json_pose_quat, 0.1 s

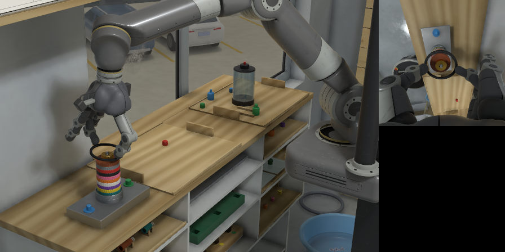R 453 538 169, 10 1 -100, 99 -12 9, 61, tips 0 -43 167, 30 102 174, 0 41 167, -30 106 172. Base. Camera -487 1555 812, 52 -76 -39, -82 -57 1
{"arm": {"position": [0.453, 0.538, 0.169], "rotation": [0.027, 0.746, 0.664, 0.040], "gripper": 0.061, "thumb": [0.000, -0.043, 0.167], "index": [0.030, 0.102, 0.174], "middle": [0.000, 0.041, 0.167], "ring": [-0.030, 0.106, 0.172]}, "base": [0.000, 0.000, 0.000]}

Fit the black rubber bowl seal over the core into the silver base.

{"arm": {"position": [0.454, 0.538, 0.164], "rotation": [0.015, 0.746, 0.665, 0.025], "gripper": 0.046, "thumb": [0.000, -0.036, 0.165], "index": [0.030, 0.108, 0.170], "middle": [0.000, 0.031, 0.165], "ring": [-0.030, 0.108, 0.170]}}
